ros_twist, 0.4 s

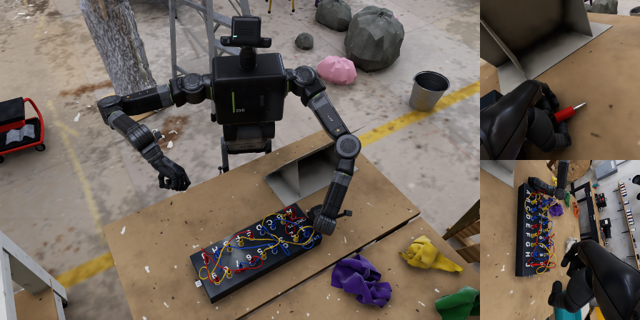R 435 -302 334, 41 -11 -91, 25 97 0, 16, tips 17 25 106, 17 69 108, 6 43 74, -10 41 66, -22 39 60. L 408 290 -3, -6 30 -95, 98 19 0, 17, tips 17 -24 107, 17 -69 108, 7 -44 75, -10 -40 66, -21 -39 61. Base. Camera 1167 -92 1365, -64 2 -77, 7 100 -3

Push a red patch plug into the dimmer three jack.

right_twist: {linear: {x: 0.000, y: 0.000, z: 0.000}, angular: {x: 0.00, y: 0.00, z: 0.00}}
right_gripper: {position: 0.016}
right_thumb: {thumb_x: 0.000, thumb_y: 0.000, thumb_z: 0.000}
right_index: {index_x: 0.000, index_y: 0.000, index_z: 0.000}
right_middle: {middle_x: 0.000, middle_y: 0.000, middle_z: 0.000}
right_ring: {ring_x: 0.000, ring_y: 0.000, ring_z: 0.000}
right_little: {little_x: 0.000, little_y: 0.000, little_z: 0.000}
left_twist: {linear: {x: 0.016, y: 0.005, z: 0.016}, angular: {x: 0.00, y: 0.00, z: 0.22}}
left_gripper: {position: 0.016}
left_thumb: {thumb_x: 0.003, thumb_y: -0.001, thumb_z: -0.002}
left_index: {index_x: 0.000, index_y: 0.000, index_z: 0.000}
left_middle: {middle_x: 0.000, middle_y: 0.000, middle_z: 0.000}
left_ring: {ring_x: 0.000, ring_y: 0.000, ring_z: 0.000}
left_little: {little_x: 0.002, little_y: 0.002, little_z: -0.002}
cmd_vel: {linear: {x: 0.000, y: 0.000}, angular: {z: 0.000}}
